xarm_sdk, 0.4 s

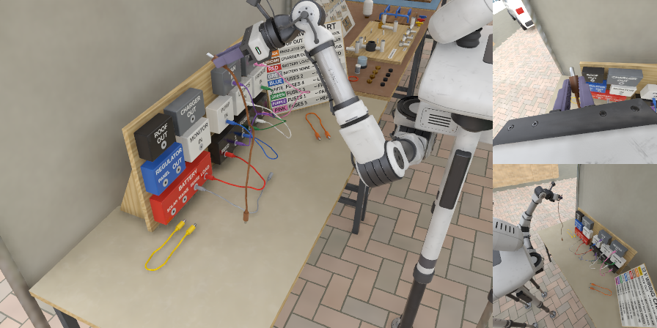R 668 343 612, 83 32 -45, 36 -93 0, 16. Base. Camera 145 1166 1051, 39 -69 -61, -88 -46 -4
arm.set_servo_cartesian([667.8, 343.0, 612.2, 179.6, -63.3, 21.6])
arm.set_gripper_position(121)
base.move(0.0, 0.0, 0.0)

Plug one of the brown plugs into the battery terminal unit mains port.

arm.set_servo_cartesian([671.4, 412.9, 607.8, 179.3, -62.7, 26.7])
arm.set_gripper_position(0)
